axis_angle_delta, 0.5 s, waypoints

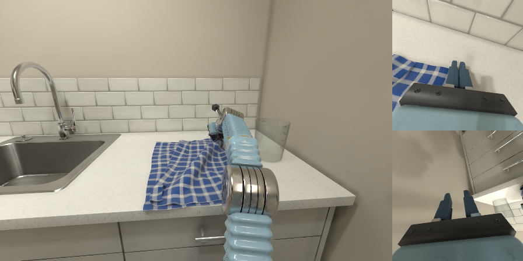R 306 139 990, 37 53 -76, -82 58 0, 30. L 134 868 946, -12 84 -53, 99 14 0, 6. Camera -20 95 1203, 9 95 -29, 100 -9 0

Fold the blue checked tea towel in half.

right position: 0.0 0.0 0.0
left position: 0.0 0.3 -0.6; rotation: 0.62 -0.32 0.72 0.8; gripper: 0.0
